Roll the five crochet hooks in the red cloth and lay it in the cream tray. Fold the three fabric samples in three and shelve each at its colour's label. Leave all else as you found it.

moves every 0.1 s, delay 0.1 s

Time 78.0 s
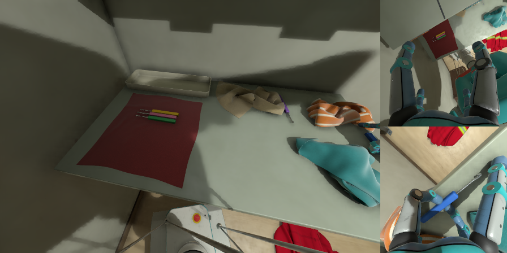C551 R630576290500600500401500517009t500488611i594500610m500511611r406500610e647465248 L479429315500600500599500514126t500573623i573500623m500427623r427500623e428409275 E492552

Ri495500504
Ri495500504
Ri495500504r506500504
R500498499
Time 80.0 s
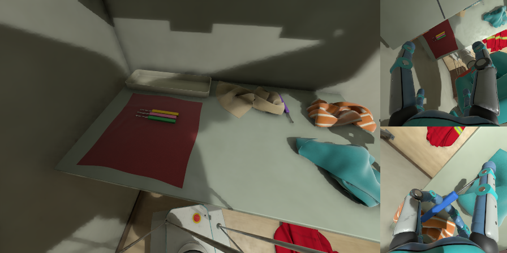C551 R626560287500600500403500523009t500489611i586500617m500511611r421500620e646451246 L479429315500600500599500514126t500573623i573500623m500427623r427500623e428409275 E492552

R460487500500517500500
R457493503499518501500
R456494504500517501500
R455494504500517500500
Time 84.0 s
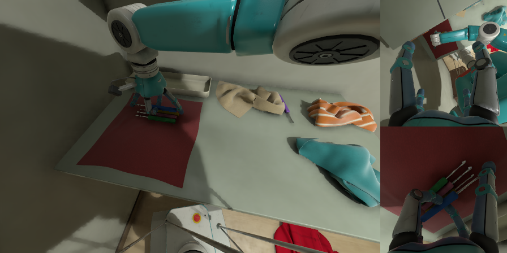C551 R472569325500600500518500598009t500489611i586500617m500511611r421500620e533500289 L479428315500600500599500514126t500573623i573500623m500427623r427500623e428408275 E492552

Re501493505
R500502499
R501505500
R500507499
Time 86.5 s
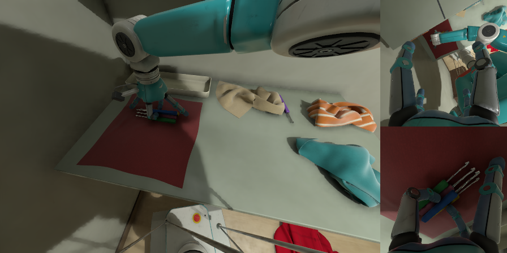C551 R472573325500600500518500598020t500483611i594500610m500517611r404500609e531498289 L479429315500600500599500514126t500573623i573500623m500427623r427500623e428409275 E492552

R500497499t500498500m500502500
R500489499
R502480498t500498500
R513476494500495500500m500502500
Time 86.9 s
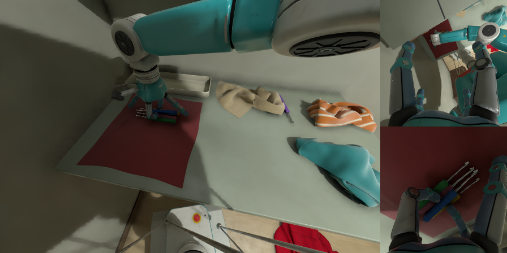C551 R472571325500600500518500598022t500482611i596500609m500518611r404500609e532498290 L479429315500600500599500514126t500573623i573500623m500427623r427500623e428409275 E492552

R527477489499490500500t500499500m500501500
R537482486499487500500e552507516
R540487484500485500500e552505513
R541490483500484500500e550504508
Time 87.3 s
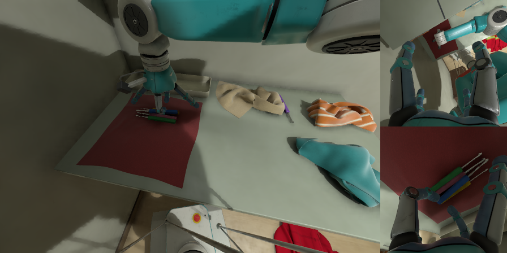C551 R482562321500600500506500600025t500481611i596500608m500519611r404500609e550500297 L479429315500600500599500514126t500573623i573500623m500427623r427500623e428408275 E492552

R541492483499483500500e547502504
R541494484499483500500
R540496484500483500500
R541497486500482500500
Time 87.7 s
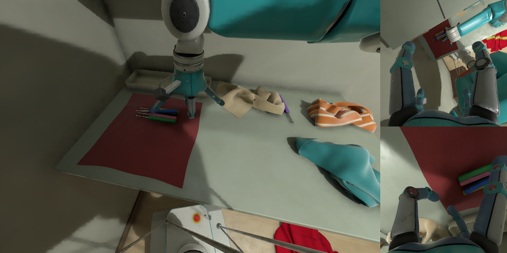C551 R500559315500600500481500598025t500481611i596500608m500519611r404500609e571501299 L479428315500600500599500514126t500573623i573500623m500427623r427500623e428409275 E492552

R541497489499482499500
R539498492499482499500
R535498494500482500500
R530499493500483500500
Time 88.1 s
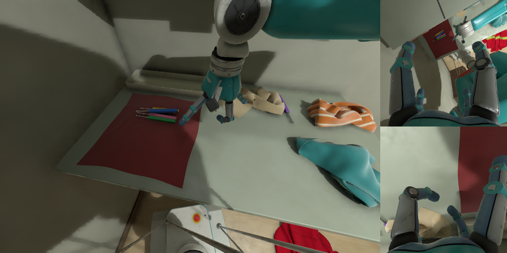C551 R518559310500600500455500589025t500481611i596500608m500519611r404500609e589499297 L479429315500600500599500514126t500573623i573500623m500427623r427500623e428409275 E492552

R528499493500483500500
R527499495500482500500
R526500496500482500500
R525500496500482500500
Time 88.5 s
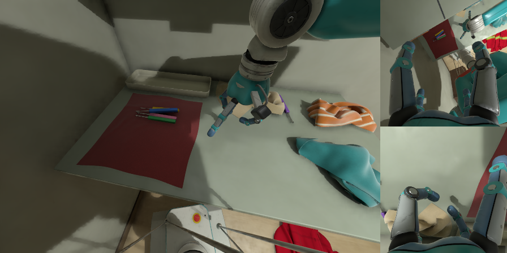C551 R531559308500600500433500574025t500481611i596500608m500519611r404500609e601496295 L479428315500600500599500514126t500573623i573500623m500427623r427500623e428409275 E492552

R524499495500482500500
R525499495500482500500
R527499494500482500500
R529500495500482499500
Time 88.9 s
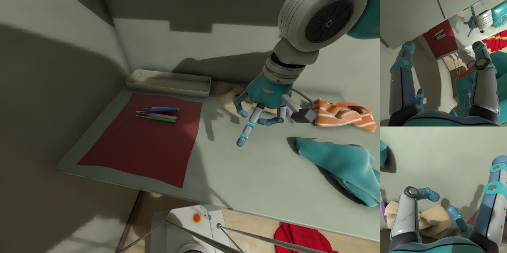C551 R541560306500600500415500553025t500481611i596500608m500519611r404500609e611491291 L479429315500600500599500514126t500573623i573500623m500427623r427500623e428409275 E492552

R530501496500483500500
R535502496499483500500e525481486
R541502497500484500500e526477484
R543502502500487500500e526479481
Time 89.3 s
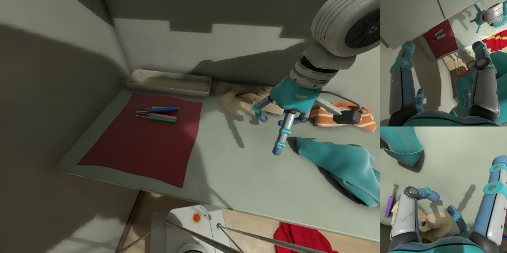C551 R555561304500600499404500528025t500481611i596500608m500519611r404500609e622484286 L479429315500600500599500514126t500573623i573500623m500427623r427500623e428409275 E492552

R541503506500490500500
R533503508500493500500
R524502508
R512500505500499499500
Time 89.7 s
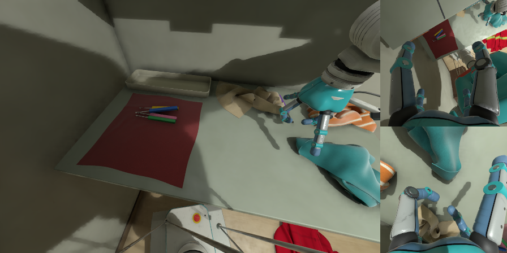C551 R572563307500600500401500513025t500481611i596500608m500519611r404500609e631477279 L479428315500600500599500514126t500573623i573500623m500427623r427500623e428409275 E492552

hold
R500498500
hold
hold
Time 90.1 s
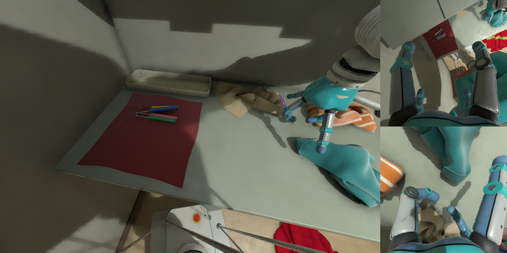C551 R575563308500600499401500512025t500481611i596500608m500519611r404500609e632476278 L479429315500600500599500514126t500573623i573500623m500427623r427500623e428409275 E492552

hold
hold
hold
hold
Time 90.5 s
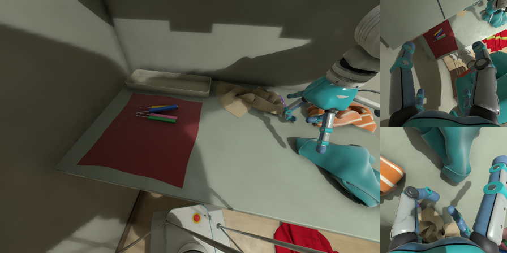C551 R575563308500600500401501512025t500481611i596500608m500519611r404500609e632476278 L479429315500600500599500514126t500573623i573500623m500427623r427500623e428408275 E492552

hold
hold
hold
hold
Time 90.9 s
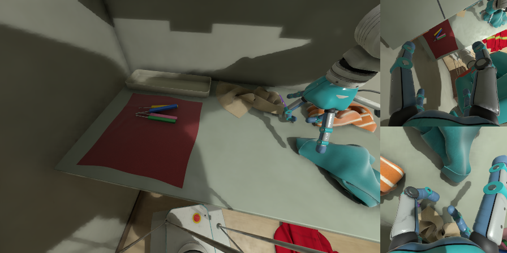C551 R575563308500600500401501512025t500481611i596500608m500519611r404500609e632476278 L479429315500600500599500514126t500573623i573500623m500427623r427500623e428408275 E492552

hold
hold
hold
hold
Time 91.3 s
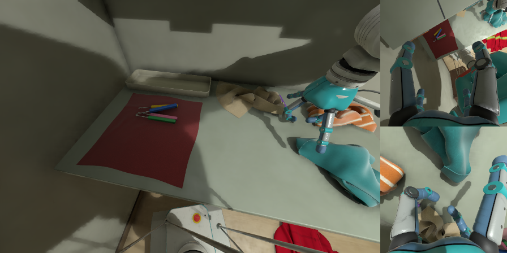C551 R575563308500600500401501512025t500481611i596500608m500519611r404500609e632476278 L479429315500600500599500514126t500573623i573500623m500427623r427500623e428408275 E492552

hold
hold
hold
hold
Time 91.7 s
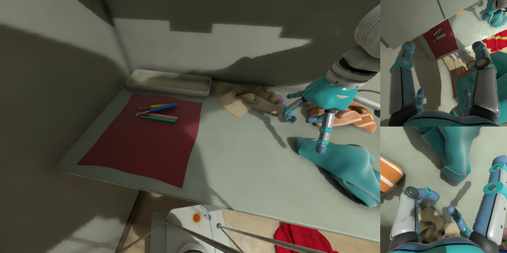C551 R575563308500600500401501512025t500481611i596500608m500519611r404500609e632476278 L479429315500600500599500514126t500573623i573500623m500427623r427500623e428408275 E492552

hold
hold
hold
hold
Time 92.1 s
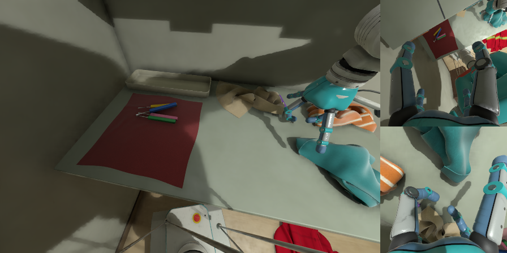C551 R575563308500600500401501512025t500481611i596500608m500519611r404500609e632476278 L479429315500600500599500514126t500573623i573500623m500427623r427500623e428408275 E492552

hold
hold
hold
hold
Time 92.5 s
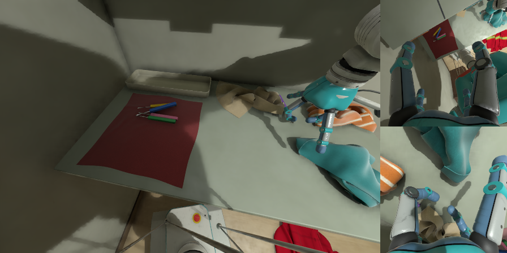C551 R575563308500600500401501512025t500481611i596500608m500519611r404500609e632476278 L479429315500600500599500514126t500573623i573500623m500427623r427500623e428408275 E492552

hold
hold
hold
hold
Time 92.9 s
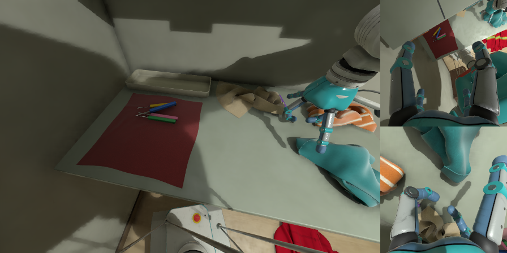C551 R575563308500600500401501512025t500481611i596500608m500519611r404500609e632476278 L479429315500600500599500514126t500573623i573500623m500427623r427500623e428408275 E492552

hold
Re502507495
Re504516489
Re504521486
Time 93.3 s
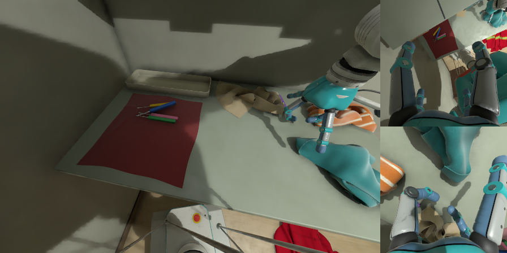C551 R575563308500600500401500512025t500481611i596500608m500519611r404500609e632477277 L479429315500600500599500514126t500573623i573500623m500427623r427500623e428408275 E492552

Re503522485
Re501524485
Re500524485
Re499524485
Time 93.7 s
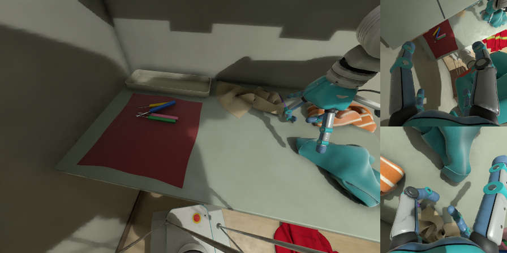C551 R575563308500600499401500512025t500481611i596500608m500519611r404500609e633487271 L479429315500600500599500514126t500573623i573500623m500427623r427500623e428409275 E492552

Re497526484
Re495527483
Re493527483
Re493522487
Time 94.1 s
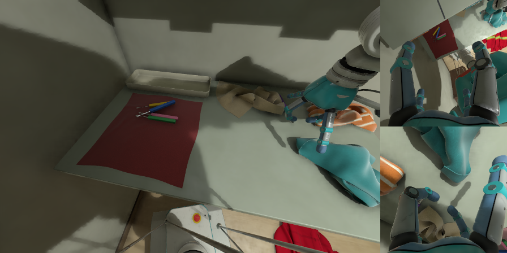C551 R575563308500600499401500512025t500481611i596500608m500519611r404500609e632498264 L479428315500600500599500514126t500573623i573500623m500427623r427500623e428408275 E492552

hold
hold
hold
R501498501
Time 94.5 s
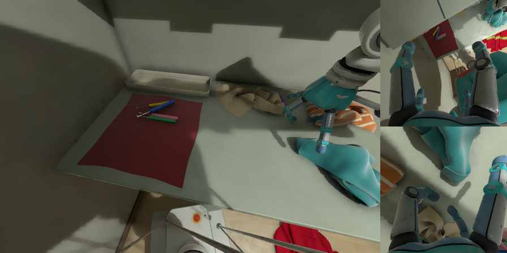C551 R575563308500600499401500512025t500481611i596500608m500519611r404500609e630503261 L479429315500600500599500514126t500573623i573500623m500427623r427500623e428409275 E492552

R504498507
R507499516
R511500528500499501500
R514501538
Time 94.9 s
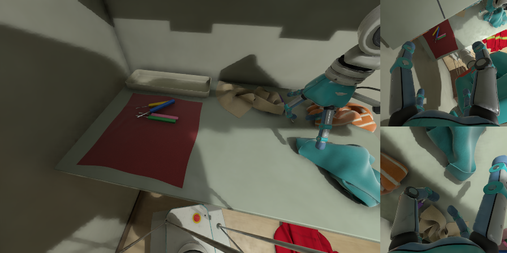C551 R577563312501600499401501512025t500481611i596500608m500519611r404500609e629503262 L479428315500600500599500514126t500573623i573500623m500427623r427500623e428409275 E492552

R514502543
R510504542
R506507533
R503510521
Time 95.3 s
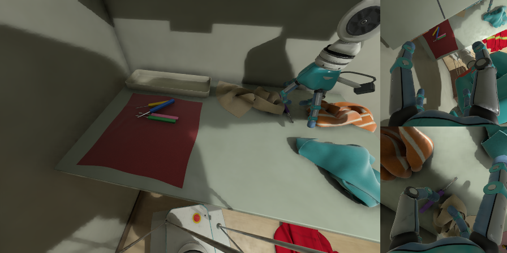C551 R582565329499600499401500511025t500481611i596500608m500519611r404500609e624502271 L479429315500600500599500514126t500573623i573500623m500427623r427500623e428409275 E492552

R501506510
hold
R500498499
hold
